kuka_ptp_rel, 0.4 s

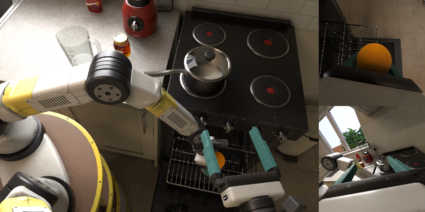R joints 63 27 25 97 62 91 62, 560 -311 952, 42 91 -7, 90 -42 -14, 110. L joints -34 69 -2 78 22 14 135, 655 -289 494, 24 -38 -89, -83 -56 1, 78. Camera 301 -398 1434, 29 43 -86, 84 -55 1

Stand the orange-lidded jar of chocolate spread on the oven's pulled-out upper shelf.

R: PTP_REL {A1 0.01, A2 -0.06, A3 0.01, A4 0.06, A5 0.01, A6 0.00, A7 -0.03}
L: PTP_REL {A1 -3.29, A2 13.08, A3 -5.87, A4 -16.85, A5 2.98, A6 3.83, A7 6.41}
L: GRIP(67.7)
